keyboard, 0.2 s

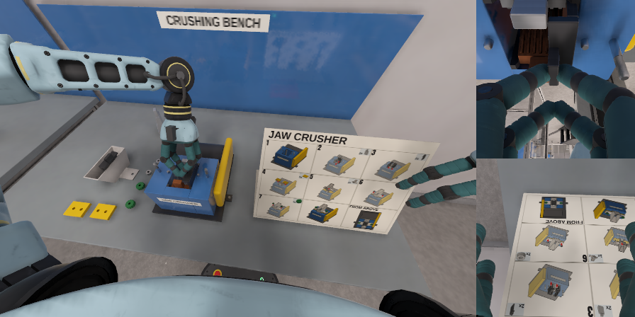R 387 275 123, 0 100 0, -100 0 9, 112, tips 19 -66 131, 19 66 131, -19 66 131, -19 -66 131. L -147 353 235, -6 87 -48, 99 -1 -13, 1, tips 19 7 131, 19 -10 132, -19 -5 130, -19 4 130. Camera 546, 0 80 61, 100 0 0

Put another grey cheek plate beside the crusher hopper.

L> r9 w1 x1
